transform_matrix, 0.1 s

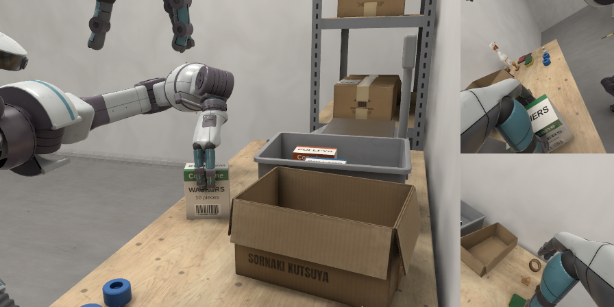R 601 -96 462, 0 0 -100, 100 0 0, 119, tips 21 -13 152, 30 130 154, 6 130 155. L 507 310 99, -1 0 -100, -35 94 0, 61, tips 21 -16 153, 30 -97 154, 6 -98 154. Camera 958 -656 484, -35 89 -29, 93 36 -3
right matrix: 0.000 1.000 0.000 0.601 1.000 0.000 0.000 -0.096 0.000 0.000 -1.000 0.462; gripper: 0.119; thumb: 0.021 -0.013 0.152; index: 0.030 0.130 0.154; middle: 0.006 0.130 0.155
left matrix: -0.938 -0.348 -0.012 0.507 -0.348 0.938 -0.001 0.310 0.012 0.004 -1.000 0.099; gripper: 0.061; thumb: 0.021 -0.016 0.153; index: 0.030 -0.097 0.154; middle: 0.006 -0.098 0.154

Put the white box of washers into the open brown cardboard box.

right matrix: -0.001 1.000 0.001 0.601 1.000 0.001 0.000 -0.096 0.000 0.001 -1.000 0.462
left matrix: -0.938 -0.348 -0.012 0.507 -0.348 0.938 -0.001 0.310 0.012 0.003 -1.000 0.105; gripper: 0.046; thumb: 0.022 -0.030 0.152; index: 0.030 -0.087 0.153; middle: 0.006 -0.092 0.153
